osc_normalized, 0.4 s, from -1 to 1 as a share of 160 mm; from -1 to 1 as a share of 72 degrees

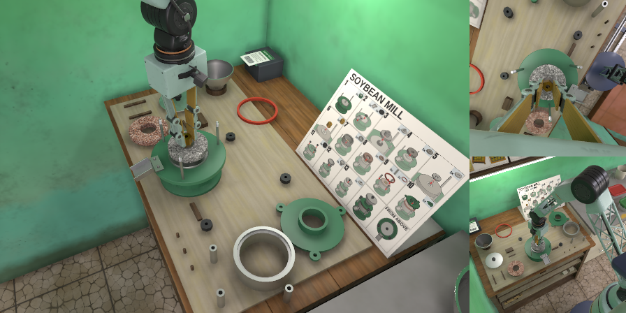R 668 251 168, 0 -1 -100, -95 -31 0, 27. Base. Camera 463 -462 835, 31 62 -72, 90 -44 0

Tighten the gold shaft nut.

[0.001, 0.001, -0.001, -0.002, -0.004, -0.485, 0.85, 0.000, 0.000, 0.000]
